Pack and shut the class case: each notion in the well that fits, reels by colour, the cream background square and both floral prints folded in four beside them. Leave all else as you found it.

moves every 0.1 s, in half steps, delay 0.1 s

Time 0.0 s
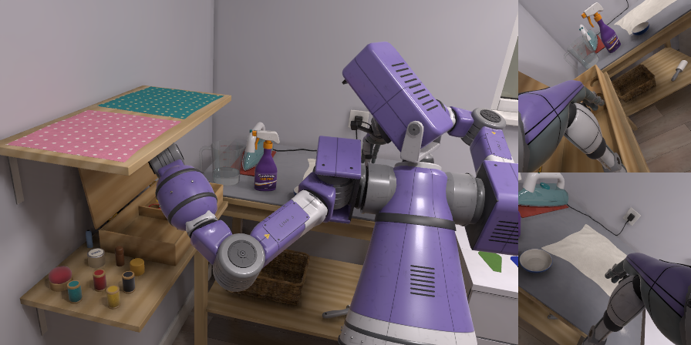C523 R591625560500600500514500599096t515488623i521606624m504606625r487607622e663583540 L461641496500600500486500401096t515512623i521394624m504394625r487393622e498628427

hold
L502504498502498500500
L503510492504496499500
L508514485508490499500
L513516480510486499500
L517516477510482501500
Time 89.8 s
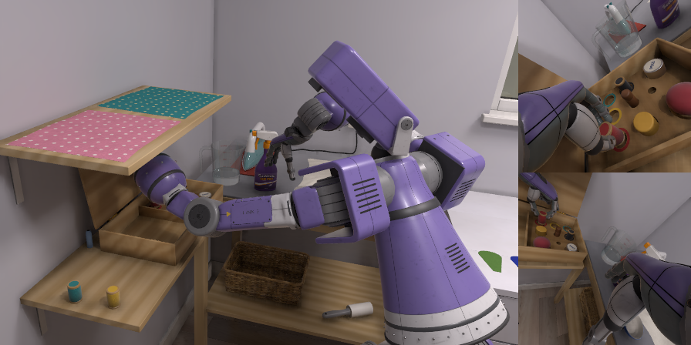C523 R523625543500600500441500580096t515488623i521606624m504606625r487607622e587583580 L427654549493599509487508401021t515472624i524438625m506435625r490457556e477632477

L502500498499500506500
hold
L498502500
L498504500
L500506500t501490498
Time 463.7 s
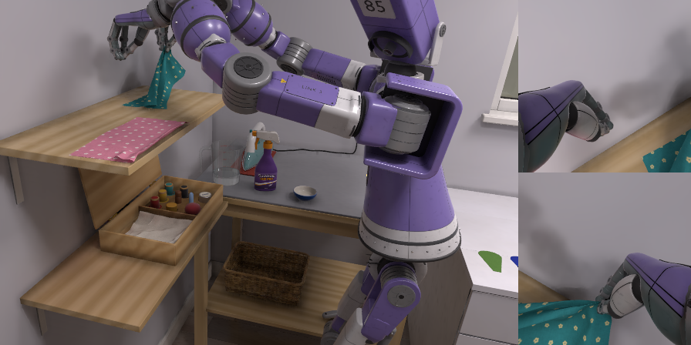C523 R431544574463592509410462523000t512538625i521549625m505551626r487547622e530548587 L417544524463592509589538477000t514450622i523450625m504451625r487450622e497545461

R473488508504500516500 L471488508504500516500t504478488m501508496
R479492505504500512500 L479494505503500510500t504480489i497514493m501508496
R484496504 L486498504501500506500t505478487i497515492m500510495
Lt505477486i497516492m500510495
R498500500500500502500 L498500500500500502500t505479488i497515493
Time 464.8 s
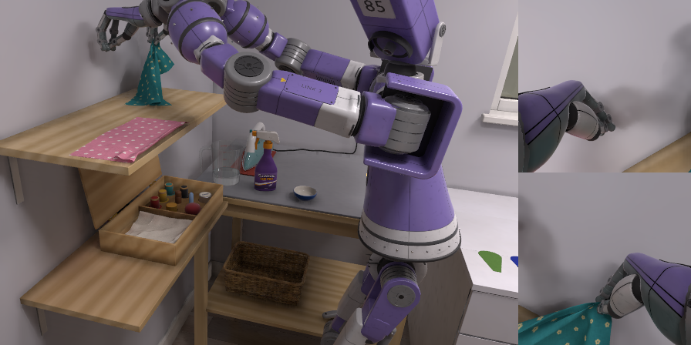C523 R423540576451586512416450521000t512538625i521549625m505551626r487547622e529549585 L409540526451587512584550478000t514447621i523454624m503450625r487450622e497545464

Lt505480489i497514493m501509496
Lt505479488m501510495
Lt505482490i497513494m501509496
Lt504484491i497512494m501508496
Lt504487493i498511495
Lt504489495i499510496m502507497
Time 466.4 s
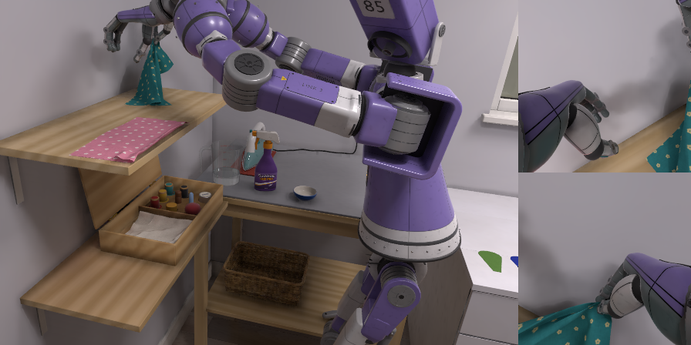C523 R423540576451586512416450521000t512538625i521549625m505551626r487547622e529548586 L421543524466594508591535478046t515484624i521422626m504423626r488422622e497544461

L556520494494500475500
L558522494495500477500m500499500
L558524494495500477500
L548522495495500481500
L540518498496500484500
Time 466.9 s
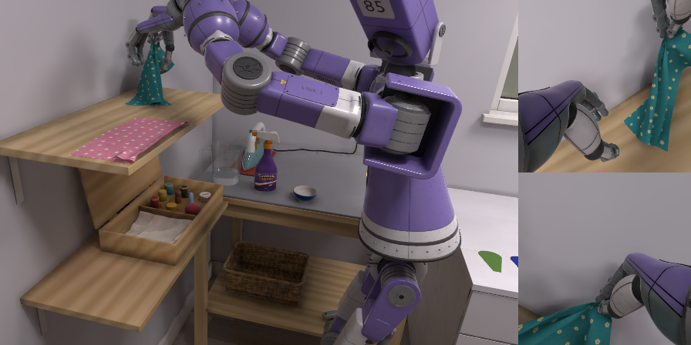C523 R423540576451587512416450521000t512538625i521549625m505551626r487547622e529548586 L437549522486599503596514477050t515486625i521421625m504421625r487420621e497545459

L526514500498500488500
L514508502499500492500
L506504501
hold
hold
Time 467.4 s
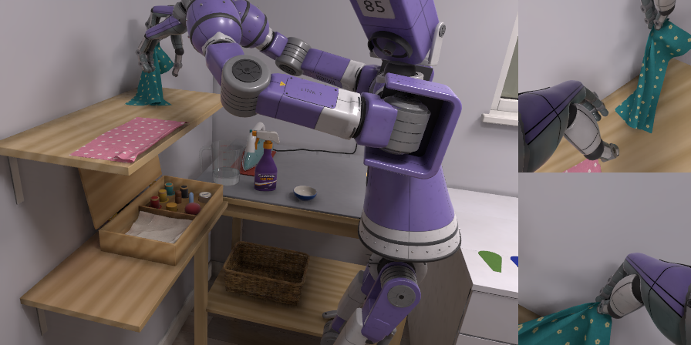C523 R423540576451586512416450521000t512538625i521549625m505551626r487547622e529548586 L442552522494600502597507477050t515486625i521421625m504421625r487420621e497546458

R505506503500500498500 L500500500
R511510504497500494500
R520516509497498490500
R526520512496498488500
R530526514496498486500
R534530513496498484500
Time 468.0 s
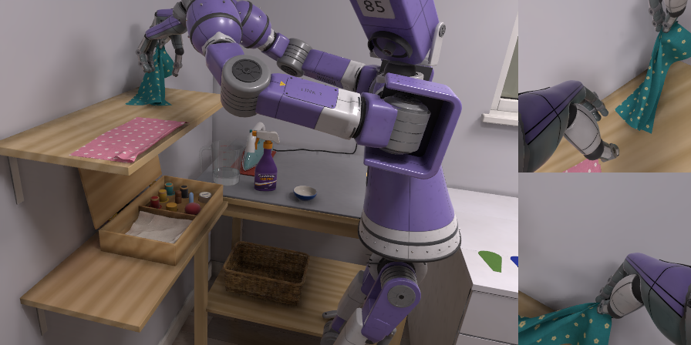C523 R427544578457589510413455522000t512538625i521549625m505551626r487547622e531549589 L442552522494600502597507477050t515486625i521421625m504421625r487420621e497546458

R538534513495500482500
R540534512497500482500
R540536508497500480500
R537536505495500481500
R535538501495500481500
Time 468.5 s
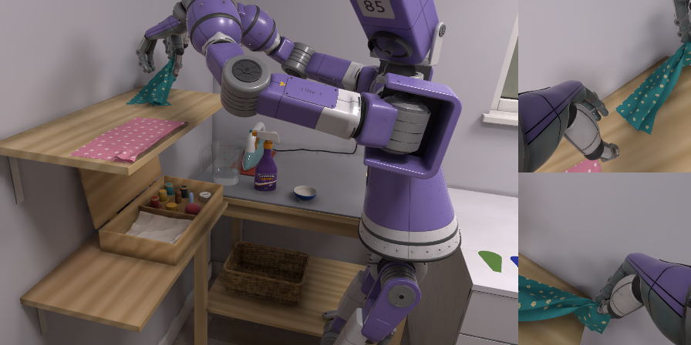C523 R437553581471595507407470522000t512538625i521549625m505551626r487547622e535553595 L442552522494600502597507477050t515486625i521421625m504421625r487420621e497546458

R528538496495500481500
R519534495495500481500
R515528494496500484500
R509520495498500488500
R505514495499500492500
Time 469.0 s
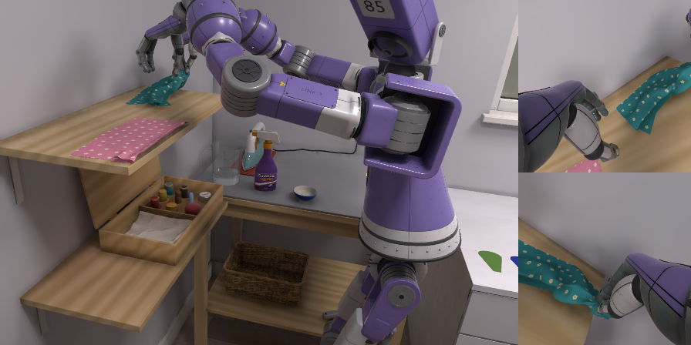C523 R445562580486599503404486523000t512538625i521549625m505551626r487547622e536555596 L442552522494600502597507477050t515486625i521421625m504421625r487420621e497546458

R502508498
hold
hold
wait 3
R500498500
hold
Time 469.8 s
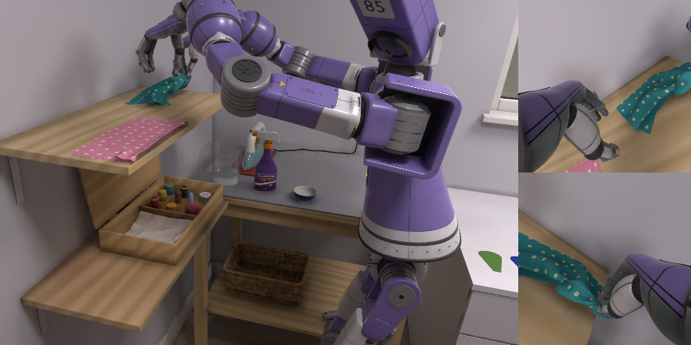C523 R446564580490599502403490523000t512538625i521549625m505552626r487547622e535556596 L442552522494600502597507477050t515486625i521421625m504421625r487420621e497546458

hold
hold
L497502505500500502500t500495500i500505500m500505500r500505500
L491504509501500504500
L484510515501500506500t500495500i500505500m500505500r500505500
L480516517501500508500t500495500i500505500m500505500r500505500
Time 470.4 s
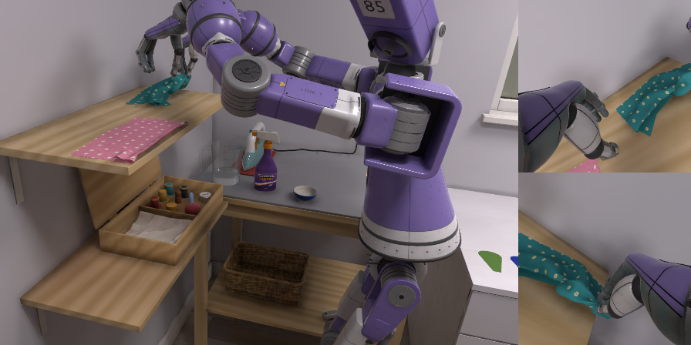C523 R446564579490599502403490523000t512538625i521549625m505552626r487547622e535555596 L441552523492600502597508477043t515482625i521424625m504424625r487424622e497547459

L475520522501500510500t500495500i500505500m500505500r500505500
L473520524503500510500t500495500i500505500m500505500r500505500
L471522524504500512500t500495500i500505500m500505500r500505500
L471524524504500512500t500495500i500505500m500505500r500505500
L473526522502500512500t500495500i500505500m500505500r500505500e499512508
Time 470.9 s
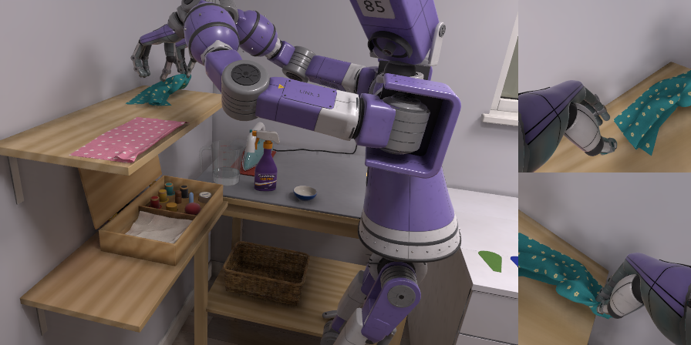C523 R446564580490599502403490523000t512538625i521549625m505552626r487547622e535555596 L435557529484599504596516477029t515476625i521431625m504431625r487431622e496550462

L473528520502500512500t500495500i500505500m500505500r500505500e499512506
L474528518504500512500t500495500i500505500m500505500r500505500
L476530518504500512500t500495500i500505500m500505500r500505500
L476534518503500510500t500494500i500505500m500505500r500505500
L478534517503500510500t500494500i500505500m500505500r500505500
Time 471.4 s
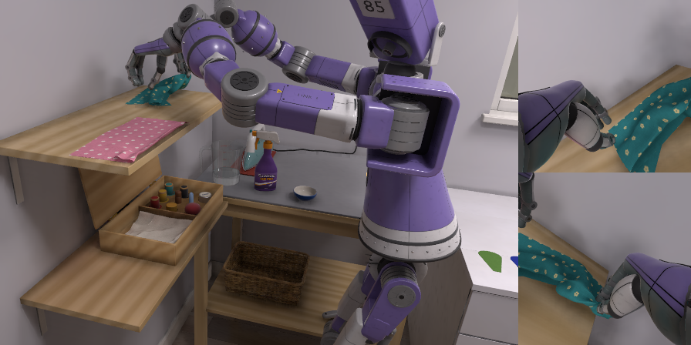C523 R446564579490599502403490523000t512538625i521549625m505552626r487547622e535556596 L427564534474596506594527478014t515468625i521439625m504439625r487439622e496554465

L484532513501500510500t500494500i500505500m500505500r500505500
L489524510501500508500t500494500i500505500m500505500r500505500
L493516505t500494500i500506500m500505500r500505500
L494512503500500502500t500495498i500503499m500502499r500504500
L498506500500500502500t501484494i499509496m500505498
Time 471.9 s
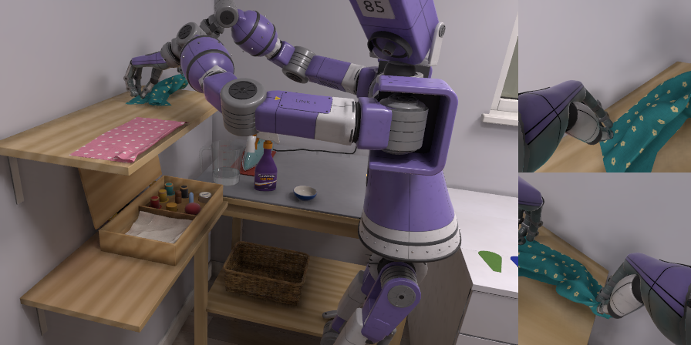C523 R446564580490599502403490523000t512538625i521549625m505552626r487547622e535556596 L423571537468594507592533478000t515459625i521446626m504447625r487447622e496559466

L500502500t503472487i498516493m501508496
Lt505466481i498521490m501510495
hold
L500502500
L500506500i499522489
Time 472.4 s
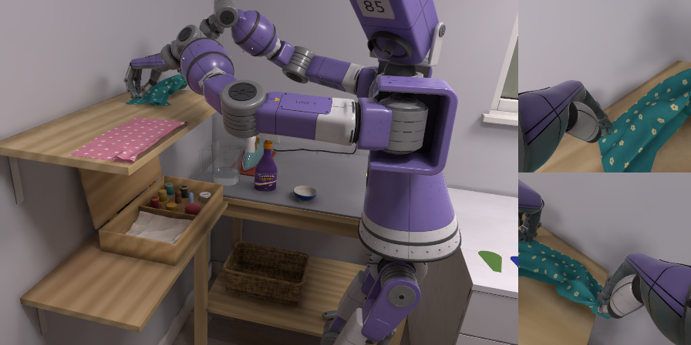C523 R446564580490599502403490523000t512538625i521549625m505552626r487547622e535556596 L422572537467594508591534478000t514453623i520447626m505449624r487449622e496560466

L500510500
L500508500
L500504500
L500502500
L498504500
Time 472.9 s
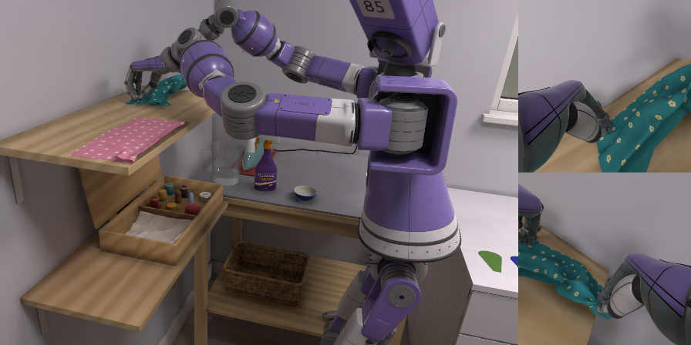C523 R446564580490599502403490523000t512538625i521549625m505552626r487547622e535556596 L422574538467594508591534478000t514452622i521447626m505449624r487449622e496561466

L488504502
L478502503
L474502504
L474502504
L474502504
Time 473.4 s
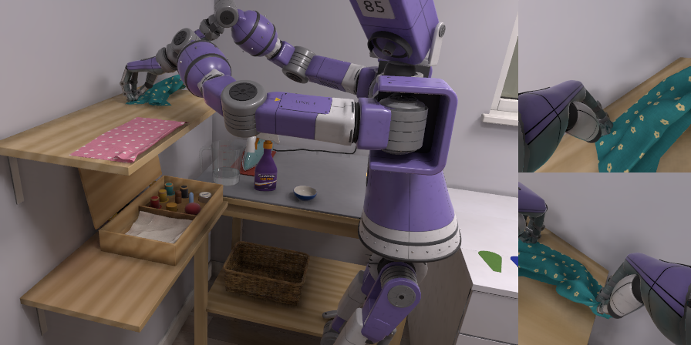C523 R446564580490599502403490523000t512538625i521549625m505552626r487547622e535556596 L419575538467594507592534478000t514452622i521447626m505449624r487449622e497560468

L474502504
L474504504
L476502504
L484502502
hold
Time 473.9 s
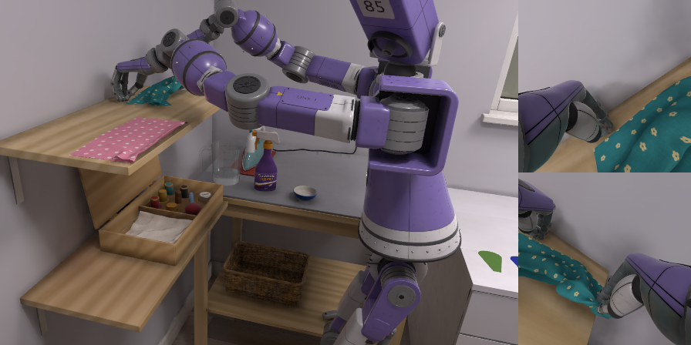C523 R446564580490599502403490523000t512538625i521549625m505552626r487547622e535556596 L412575539467594508592534478000t514452622i521447626m505449624r487449622e499557475

hold
hold
L508484497
L515468494
L527462492
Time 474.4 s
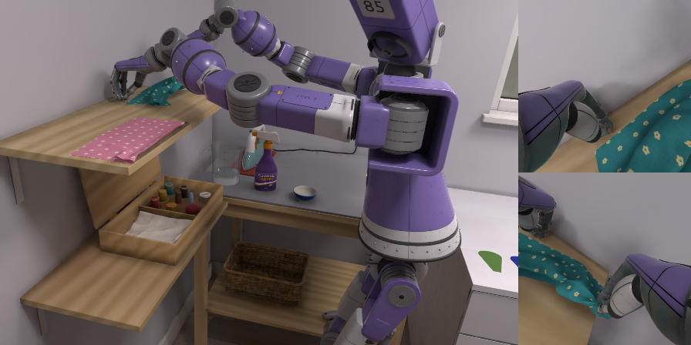C523 R446564580490599502403490523000t512538625i521549625m505552626r487547622e535556596 L412573539467594508591534478000t514452622i521447626m505449624r487449622e499557475

L535472493
L541482490
L541490488
L527496492
hold
